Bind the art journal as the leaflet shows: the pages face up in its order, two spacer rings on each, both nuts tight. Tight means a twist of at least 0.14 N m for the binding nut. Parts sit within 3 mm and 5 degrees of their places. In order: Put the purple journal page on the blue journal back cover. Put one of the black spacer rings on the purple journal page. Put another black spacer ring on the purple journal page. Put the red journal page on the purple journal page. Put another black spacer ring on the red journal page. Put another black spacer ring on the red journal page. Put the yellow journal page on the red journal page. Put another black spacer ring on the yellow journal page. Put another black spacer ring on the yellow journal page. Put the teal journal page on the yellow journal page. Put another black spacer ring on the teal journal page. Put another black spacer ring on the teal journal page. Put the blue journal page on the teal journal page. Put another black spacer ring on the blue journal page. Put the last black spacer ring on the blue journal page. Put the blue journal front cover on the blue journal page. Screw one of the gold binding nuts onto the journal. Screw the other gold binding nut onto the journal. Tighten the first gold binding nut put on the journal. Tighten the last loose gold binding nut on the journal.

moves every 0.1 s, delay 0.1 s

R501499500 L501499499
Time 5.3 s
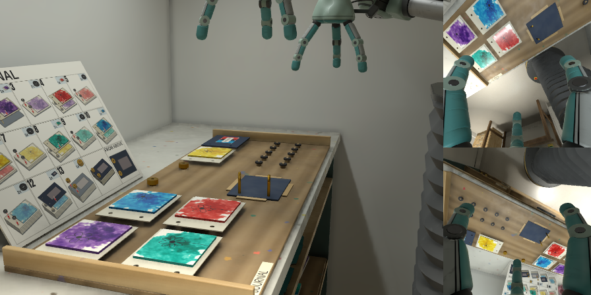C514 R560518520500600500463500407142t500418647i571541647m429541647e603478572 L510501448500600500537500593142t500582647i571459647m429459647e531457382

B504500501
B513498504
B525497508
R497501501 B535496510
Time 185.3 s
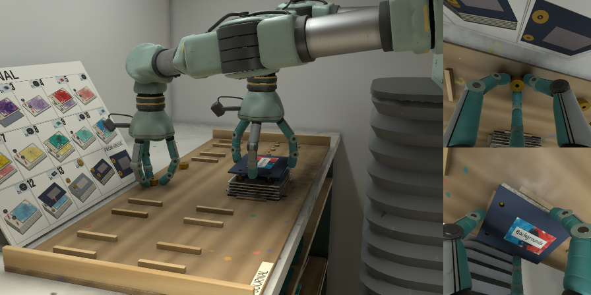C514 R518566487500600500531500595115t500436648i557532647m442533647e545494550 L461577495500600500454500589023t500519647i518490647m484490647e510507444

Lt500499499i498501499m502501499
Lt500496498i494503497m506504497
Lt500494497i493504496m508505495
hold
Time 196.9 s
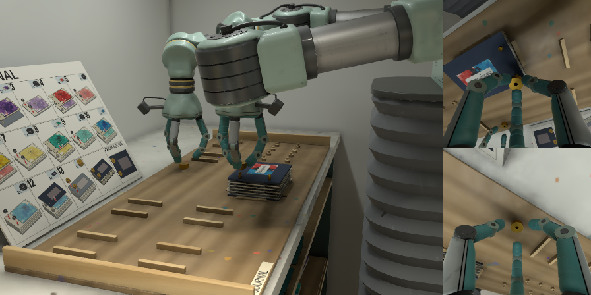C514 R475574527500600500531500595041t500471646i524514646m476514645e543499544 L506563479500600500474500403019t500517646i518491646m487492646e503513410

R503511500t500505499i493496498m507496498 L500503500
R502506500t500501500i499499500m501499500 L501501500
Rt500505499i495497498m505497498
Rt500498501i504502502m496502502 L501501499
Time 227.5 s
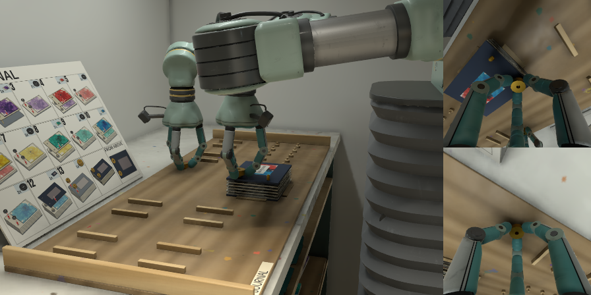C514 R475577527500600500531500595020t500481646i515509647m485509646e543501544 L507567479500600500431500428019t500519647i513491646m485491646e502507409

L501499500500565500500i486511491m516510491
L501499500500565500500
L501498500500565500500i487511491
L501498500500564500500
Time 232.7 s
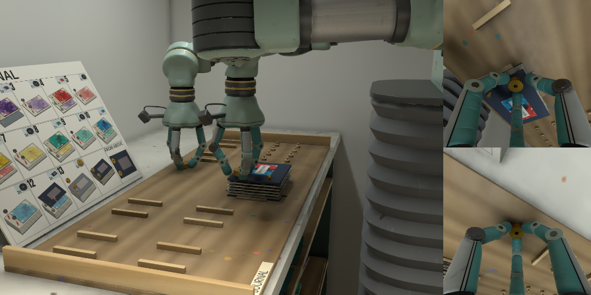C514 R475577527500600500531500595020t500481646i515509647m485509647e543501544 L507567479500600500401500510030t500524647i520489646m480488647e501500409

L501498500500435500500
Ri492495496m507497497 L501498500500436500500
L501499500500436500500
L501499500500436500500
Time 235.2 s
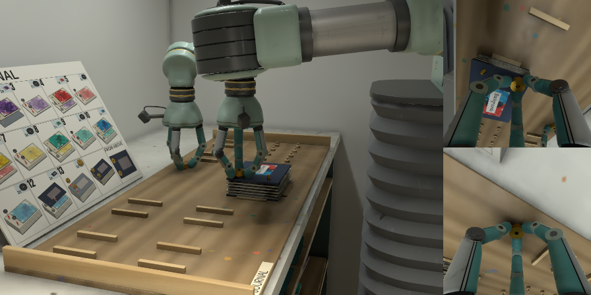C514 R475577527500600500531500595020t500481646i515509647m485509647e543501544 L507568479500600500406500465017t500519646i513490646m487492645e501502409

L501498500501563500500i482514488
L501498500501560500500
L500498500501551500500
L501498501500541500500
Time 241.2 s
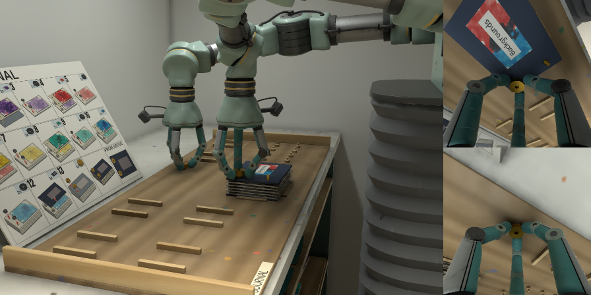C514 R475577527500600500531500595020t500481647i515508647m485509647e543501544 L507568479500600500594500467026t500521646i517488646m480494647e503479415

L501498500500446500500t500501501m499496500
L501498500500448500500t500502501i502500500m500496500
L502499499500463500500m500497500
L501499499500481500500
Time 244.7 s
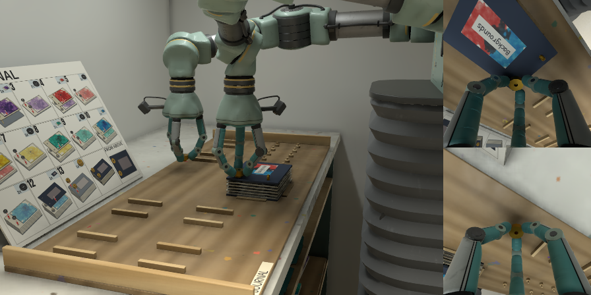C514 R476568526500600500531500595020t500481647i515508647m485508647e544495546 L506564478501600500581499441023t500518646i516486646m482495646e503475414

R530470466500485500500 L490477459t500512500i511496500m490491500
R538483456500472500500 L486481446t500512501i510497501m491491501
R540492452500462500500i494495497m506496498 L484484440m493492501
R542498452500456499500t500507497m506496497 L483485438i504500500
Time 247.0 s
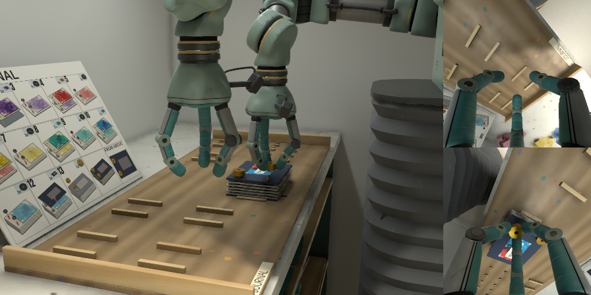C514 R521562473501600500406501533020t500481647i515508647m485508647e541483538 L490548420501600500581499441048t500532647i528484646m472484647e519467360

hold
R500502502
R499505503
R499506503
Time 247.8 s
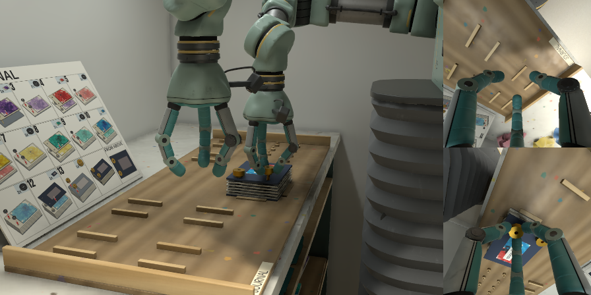C514 R520565474501600500406501533020t500481647i515508647m485508647e541485538 L490548420501600500581499441048t500532647i528484646m472484647e519467360

hold
R502499500
R503500500
hold
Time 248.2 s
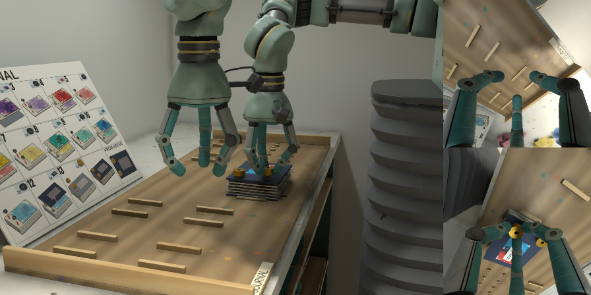C514 R520565474501600500406501533020t500481647i515508647m485508647e541485538 L490548420501600500581499441048t500532647i528484646m472484647e519467360

R502500501
R501499502
hold
R501500501i494494496m506497497
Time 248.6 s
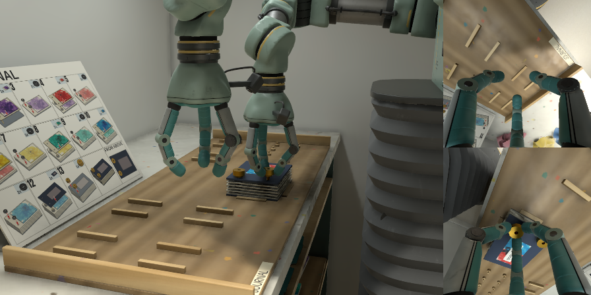C514 R520565474501600500406501533020t500481647i515508647m485508647e541485538 L490548420501600500581499441048t500532647i528484646m472484647e519467360

R501501500t500505498i496495498m504498499
hold
hold
Ri495496497m504497498
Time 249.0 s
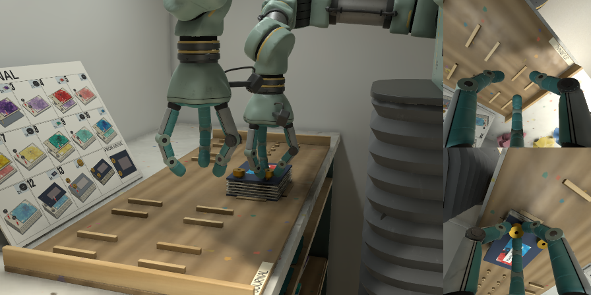C514 R520566474501600500406501533020t500481647i515508647m485509647e541486538 L490548420501600500581499441048t500532647i528484646m472484647e519467360

hold
hold
R501500501500502501500t500508497i491493496m508495496
R501501501500507501500t500510495i489492494m511493494
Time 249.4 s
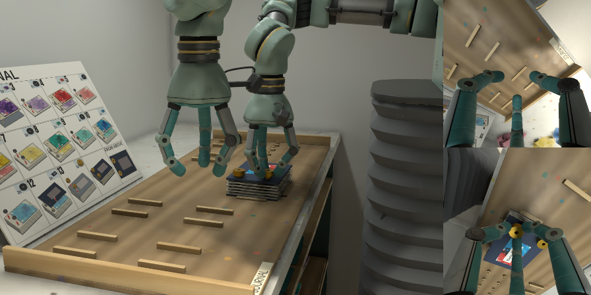C514 R520566474500600500406501534020t500481647i515508647m485508647e541486538 L490548420501600500581499441048t500532647i528484646m472484647e519467360

R501500501500525500500
R501499500500543500500t500511495
R500499500500556500500i488492493
R500499500500560500500t500512495i487492493m511493494
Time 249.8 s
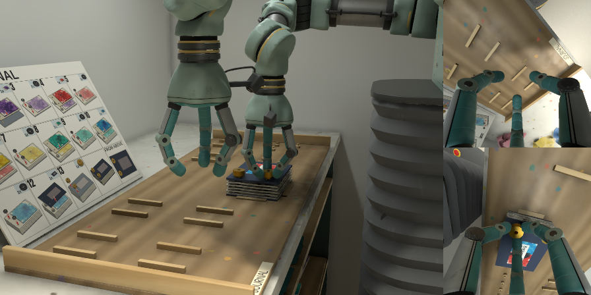C514 R520566474500600500429500571019t500481646i515507647m486508647e541488539 L490548420501600500581499441048t500532647i528484646m472484647e519467360

R500499500500562500500t500513494i486491492m513492492
R500499500500562500500t500514494i485490492m515491492e500519503
R500499500500562501500t500515493m515490491
R500499500500561501500
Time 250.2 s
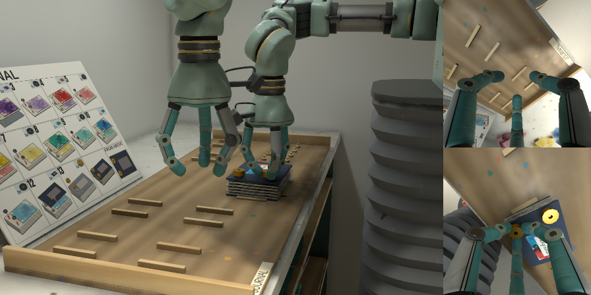C514 R520566474501600500499500600018t500481646i513508647m485508647e541494540 L490548420501600500581499441048t500532647i528484646m472484647e519467360

R500499500500561501500m516490491
R500499500500562500500
R500499500500562500500t500514494i487488492e501521499
R499500500500562500500
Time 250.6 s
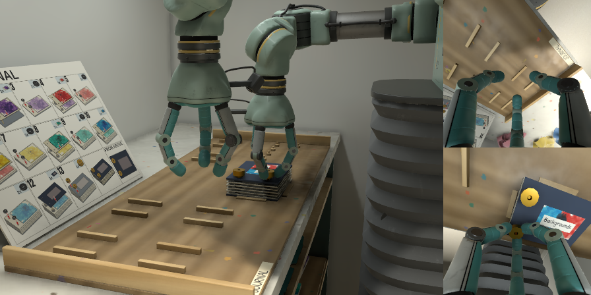C514 R521566474501600500568500573018t500482646i513509647m485508647e542500541 L490548420501600500581499441048t500532647i528484646m472484647e519467360

R499500500501561501500
R499500501501561501500
R499500501500561501500t500513494i486487491
R499500501500562501500e503523498 L501499501
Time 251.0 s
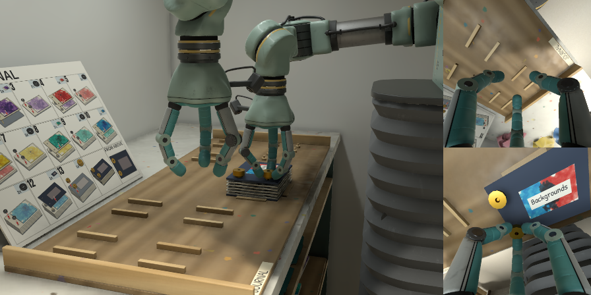C514 R521567474500600500600500506018t500482646i514509647m486509647e542507541 L490548420501600500581499441048t500532647i528484646m472484647e519467360

R499500501500562501500
R500500501500562500500
R500500501500562500500e503515499
R500500502500562500500e501507498
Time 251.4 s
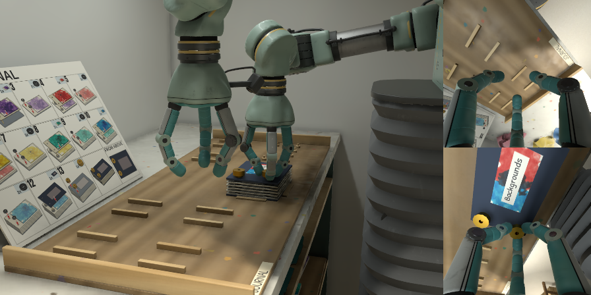C514 R521567474500600500575499434018t500482646i514509647m486509647e543514540 L490548420501600500581499441048t500532647i528484646m472484647e519467360

R500500502501561500500i485487490m515488490e501504500
R500500502501561500500e500503498
R501500502501561500500e500502499
R501500502500562501500
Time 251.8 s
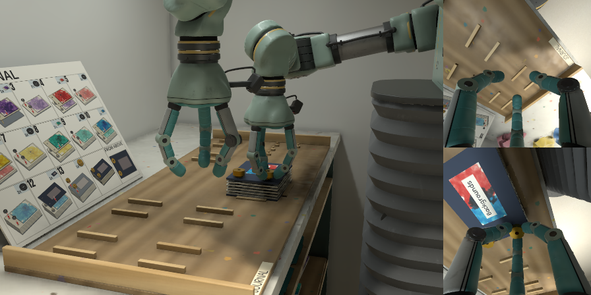C514 R521567474501600500509500400018t500482646i515508647m486509646e543515540 L490548420501600500581499441048t500532647i528484646m472484647e519467360

R501500502500562501500
R501500502500558500500
R502500501500540500500
R502500501500520500500i484488490m514488492
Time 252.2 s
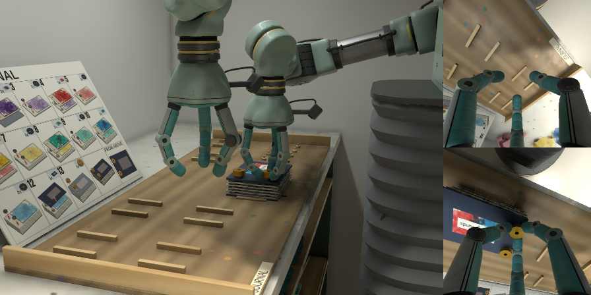C514 R520567474500600500443500418018t500482646i515508647m486509646e545520539 L490548420501600500581499441048t500532647i528484646m472484647e519467360

hold
hold
hold
R502500501500497500500t500511495i486490492m512490493
R502500501500492500500t500505498i494496497m505496497
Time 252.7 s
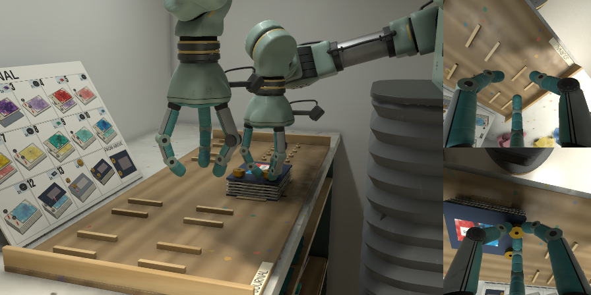C514 R520567474500600500439500421018t500482646i515508647m486509647e545521539 L490548420501600500581499441048t500532647i528484646m472484647e519467360

R502500501500473500500t500499500i501500500m500501500
R502500502501454500500t500498500i502501500m499501500
R501500502501440500500t500497500i503501500m498502500
R501499501500436500500t500496500i503501500m497502500
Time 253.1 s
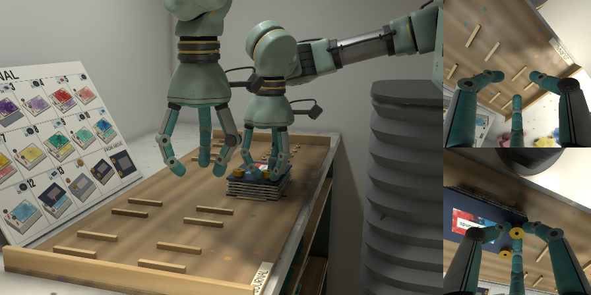C514 R521567474500600500472500404023t500480646i517511648m485510647e544516540 L490548420501600500581499441048t500532647i528484646m472484647e519467360

R501498500500435500500i504501499m495503500
R502498500500435500500m496502500
R502498500500435500500i502501499
R501499500500436500500m499500500
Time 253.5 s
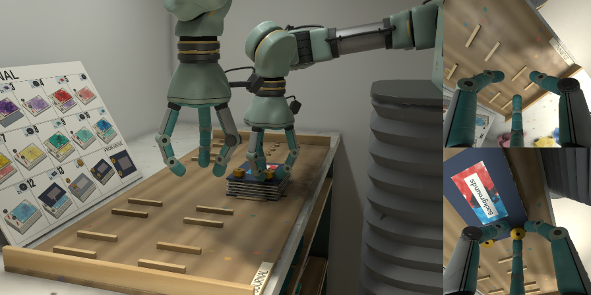C514 R521567474500600501551501414031t500477646i520511647m480512647e542508540 L490548420501600500581499441048t500532647i528484646m472484647e519467360

R501498500499436500500
R501498501500436500500
R501498501500435500500
R501499501500435500500
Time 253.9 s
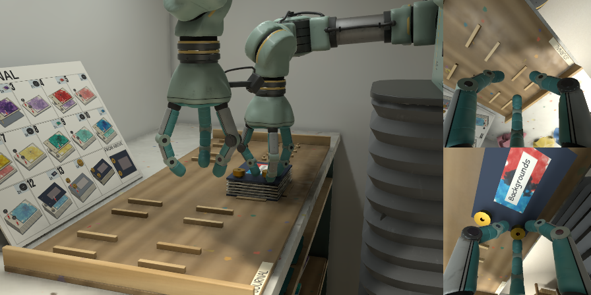C514 R521567474500600500597500477032t500477646i521512646m480512647e541500540 L490548420501600500581499441048t500532647i528484646m472484647e519467360

R501499501500436500500
R501499501500436500500e499486498
R502498500500436500500
R502499500500435500500
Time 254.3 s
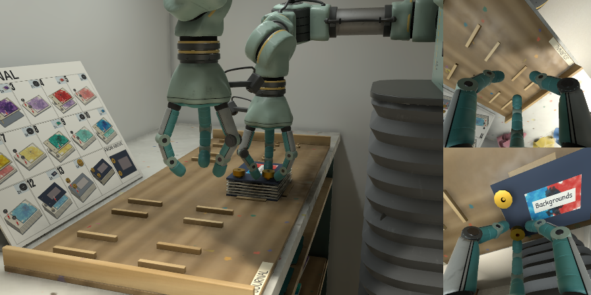C514 R520567474500600500584500554032t500477646i521512646m480512647e541493539 L490548420501600500581499441048t500532647i528484646m472484647e519467360

R501499501500435500500
R501499501500435500500
R501498501500436500500
R502498500500436500500
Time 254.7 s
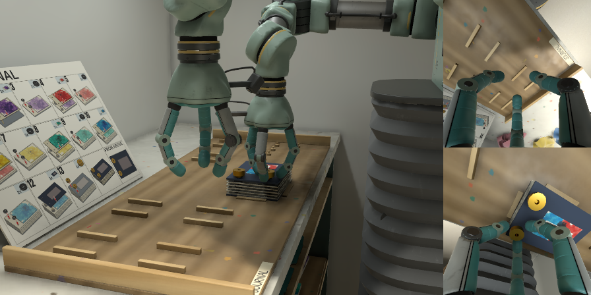C514 R520567474500600500519500598032t500477646i521512646m480512647e541487538 L490548420501600500581499441048t500532647i528484646m472484647e519467360

R502498500500436500500
R501498500500435500500
R501499501500435499500
R501499501500435499500
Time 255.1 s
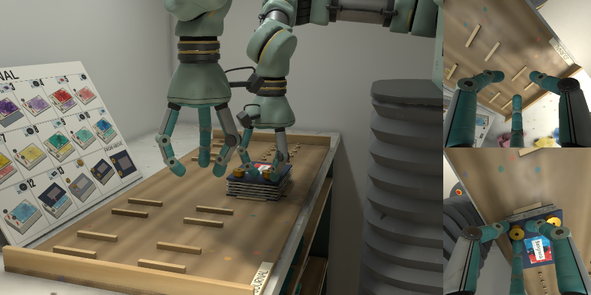C514 R520567474500600500442500582032t500477646i521512646m480512647e541482536 L490548420501600500581499441048t500532647i528484646m472484647e519467360

R501499501500436500500
R501498500499436500500e500495497
R502498500500435500500
R502499501500435500500
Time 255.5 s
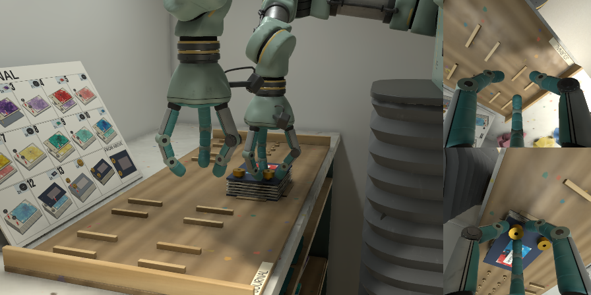C514 R520567474500600500401500515032t500477646i521512646m480512647e541479535 L490548420501600500581499441048t500532647i528484646m472484647e519467360

R501499501500435500500
R501499501500439500500
R501498500500458500500
hold
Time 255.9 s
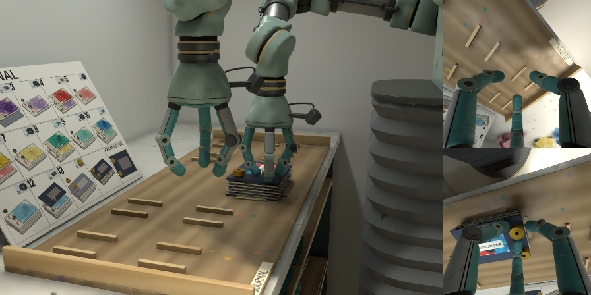C514 R520567474500600500419500441032t500477646i521512646m480512647e541476533 L490548420501600500581499441048t500532647i528484646m472484647e519467360

R502499501500494500500
R501499501
hold
hold
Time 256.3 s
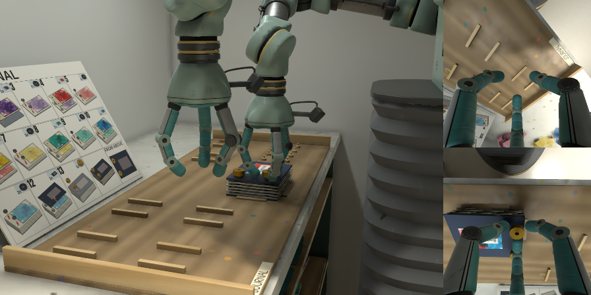C514 R521567474500600500426500433032t500477646i521512646m480512647e541475533 L490548420501600500581499441048t500532647i528484646m472484647e519467360

R501499500500503500500t500504500i497498500m504497499
R502499501500508500500t500505500i496498500m505497499
R502499501500526500500t500505500i496498500m505497500
R501498501500546500500t500501500i496498500m504497500
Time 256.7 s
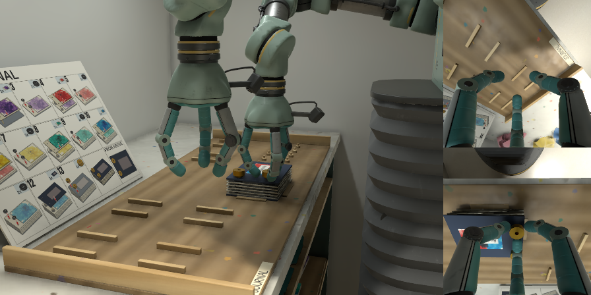C514 R521567474500600500422501438025t500480647i518510646m483510646e541476533 L490548420501600500581499441048t500532647i528484646m472484647e519467360

R501498500500560500500t500499500i496498500m504498500
R501499500500564500500t500501499i499500499m501499499
R502499500500564500500t500507497i495497497m506496496
R502499500500564501500t500513495i490494494m512491493
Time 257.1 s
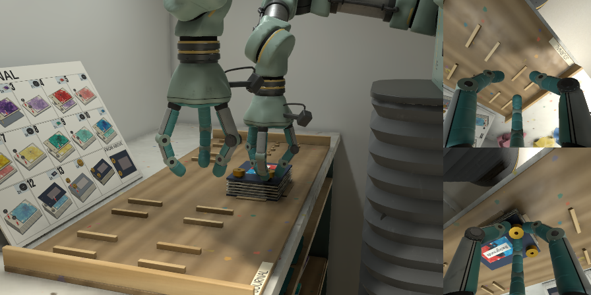C514 R520567474501600500400501504022t500480647i516509646m485510647e541479535 L490548420501600500581499441048t500532647i528484646m472484647e519467360

R501499501500565501500t500515494i485492492m516489491
R501499500500565501500e499516505
R501498501500565500500m515488491
R501499501500565500500
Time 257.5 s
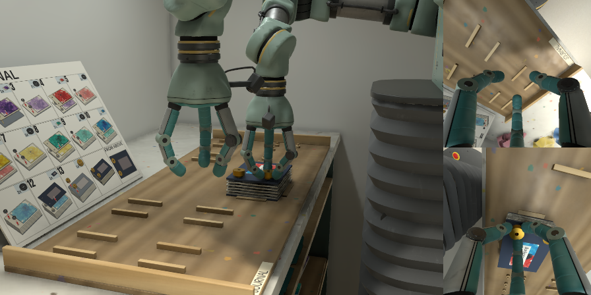C514 R520567474500600500434500575018t500483646i515508645m486510646e541483537 L490548420501600500581499441048t500532647i528484646m472484647e519467360

R501499501500565500500
R501499500500565501500
R501499500500564501500
R501499501500564501500i486495493m514487491
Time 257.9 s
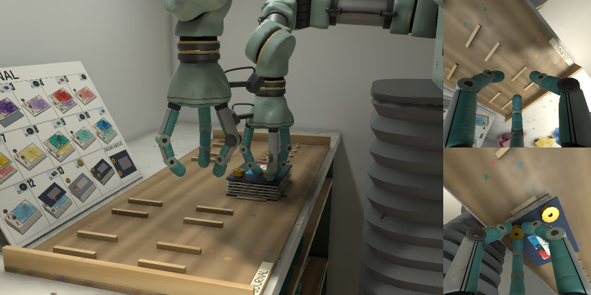C514 R520567474500600500509500600018t500483646i515508645m486509646e541488538 L490548420501600500581499441048t500532647i528484646m472484647e519467360

R501499501500565500500
R501499500500565500500
R501499500500565500500
R501499500500564500500
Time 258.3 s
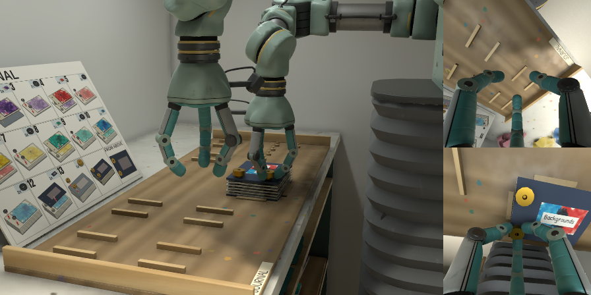C514 R521567474500600500578500563018t500483646i515508645m485509646e541494540 L490548420501600500581499441048t500532647i528484646m472484647e519467360

R501499500500565500500
R501499500500565500500e502522503
R501499500500565500500
R501499500500564500500
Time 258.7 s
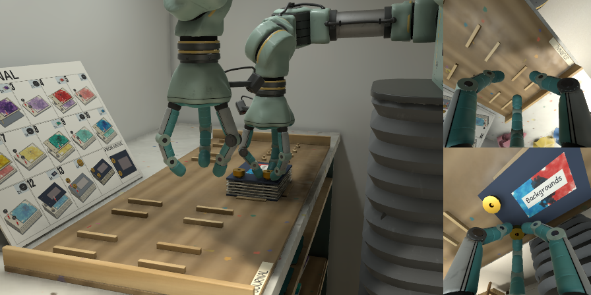C514 R521567474500600500599500487018t500483646i515508645m485509646e542501541 L490548420501600500581499441048t500532647i528484646m472484647e519467360

R501499500501564500500
R501499500501564500500
R500499500501565500500m514486490
R500499500500565501500
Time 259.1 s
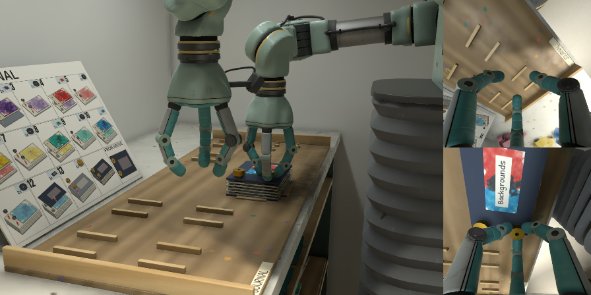C514 R521567474500600500559500419018t500483646i515508646m485509646e542508540 L490548420501600500581499441048t500532647i528484646m472484647e519467360

R500499501500565501500e504525498
R501499501500564501500
R500499501500565500500
R500499501500561500500i485495493
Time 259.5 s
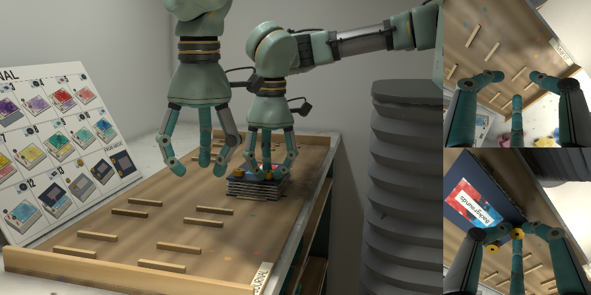C514 R521567474500600500483500402018t500483646i515508646m486509646e544516540 L490548420501600500581499441048t500532647i528484646m472484647e519467360

R500499501500542500500
R501499501500521500500
hold
hold
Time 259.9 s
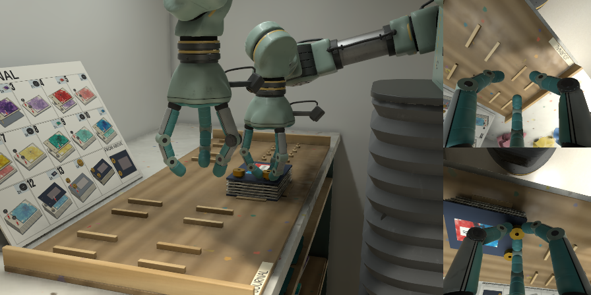C514 R521567474501600500439500421018t500483646i515508646m485509646e545520539 L490548420501600500581499441048t500532647i528484646m472484647e519467360

hold
hold
R501499501500497501500t500507497i491497496m509491495
R500499501500491501500t500501499i498499499m502498499
R500499501500473500500t500499500i501501500m499501500
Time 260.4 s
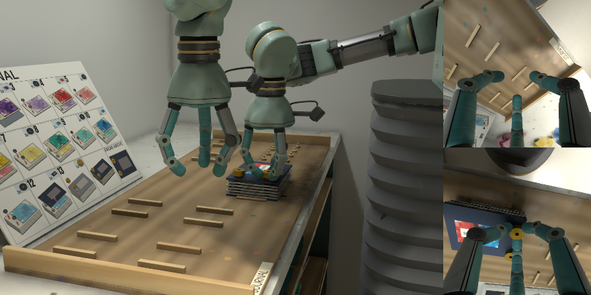C514 R521567474500600500440500420019t500482646i515509646m485509646e544519539 L490548420501600500581499441048t500532647i528484646m472484647e519467360

R500499501500454500500t500498500i502501500m498501500
R501499501500440500500t500497500i503501500m497502500
R502499500500436500500i502501500m497502500
R502499500500435500500i502501500
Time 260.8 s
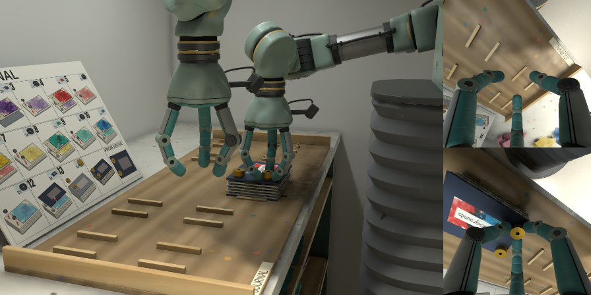C514 R520567474500600500492500400026t500479646i518511646m483510646e543513540 L490549420501600500581499441048t500532647i528484646m472484647e519467360

R502498500500435500500
R501498501500435500500t500499500m499501500
R501498501500436500500m499501500e498484501
R501499501500436500500
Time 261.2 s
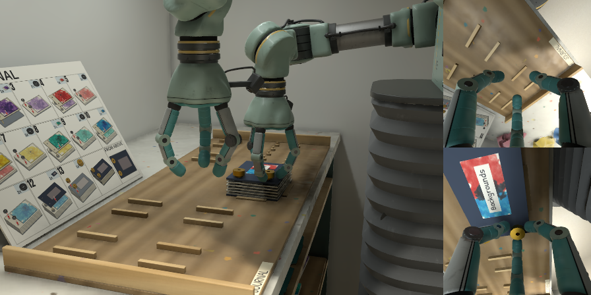C514 R521567474500600501567501426029t500477647i520511646m481511647e542505540 L490548420501600500581499441048t500532647i528484646m472484647e519467360

R502499500500436500500m499500500
R501498500499435500500
R502498500500435500500
R502499501500435500500
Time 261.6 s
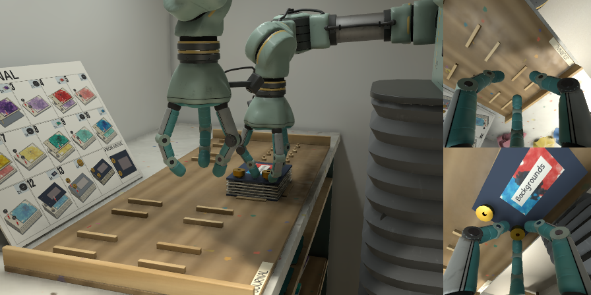C514 R521567474500600500600500497030t500477647i520511646m480512647e541498540 L490548420501600500581499441048t500532647i528484646m472484647e519467360

R502499501500436500500i501500500
R501498501500436500500
R501498501500436500500
R501498501500435500500
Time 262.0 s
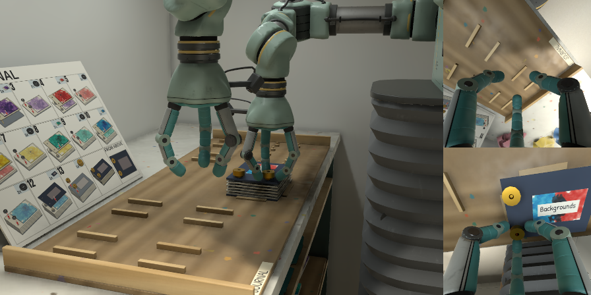C514 R521567474500600500572500570030t500477647i520511646m480511647e541491539 L490548420501600500581499441048t500532647i528484646m472484647e519467360

R501499501500435500500
R501498500499435500500
R501498500499436500500
R501499501500436500500
